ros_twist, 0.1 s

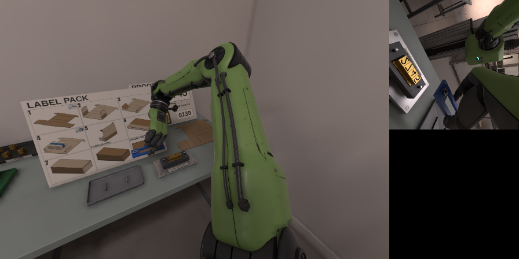R 444 -327 106, 31 53 -79, -87 49 -1, 20, tips 15 23 125, 15 70 125, 6 45 63, -10 43 56. Base. Head -58 31. Camera 97 -77 425, 45 -73 -52, -85 -52 0

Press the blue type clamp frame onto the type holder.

twist: {linear: {x: 0.000, y: 0.000, z: 0.000}, angular: {x: 0.00, y: 0.00, z: 0.00}}
gripper: {position: 0.005}
thumb: {thumb_x: 0.000, thumb_y: 0.000, thumb_z: 0.000}
index: {index_x: 0.000, index_y: 0.000, index_z: 0.000}
middle: {middle_x: 0.000, middle_y: 0.000, middle_z: 0.000}
ring: {ring_x: 0.000, ring_y: 0.000, ring_z: 0.000}
cmd_vel: {linear: {x: 0.065, y: -0.001}, angular: {z: -0.49}}
head: {pan: 0.00, tilt: 0.00}
